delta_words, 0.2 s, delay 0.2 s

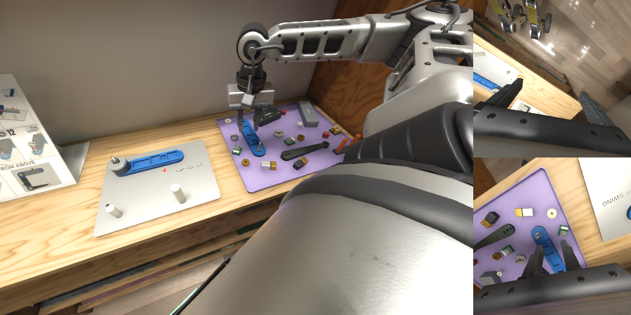R 35 314 384, 1 100 0, -100 1 -10, 34. L -404 81 -92, 0 100 0, -74 0 -67, 110. Base. Head -42 50. Camera 434, 0 77 64, 100 0 0

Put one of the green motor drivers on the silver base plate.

R left 29 down 65 away 8 cw 23 tipleft 1 L right 0 B500500500 E500500
